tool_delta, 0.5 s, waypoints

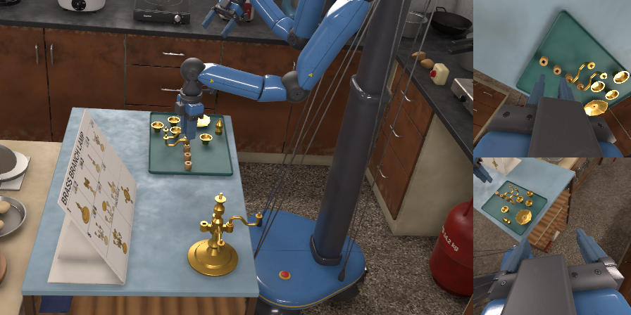R 15 862 2132, -50 67 -55, -74 0 67, 94. L -42 999 1575, 0 100 -1, -52 1 85, 30. Base. Camera 1126, 7 56 82, 99 -12 0

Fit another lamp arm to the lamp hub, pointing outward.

R500500500 L487573535499500549500 B500500500
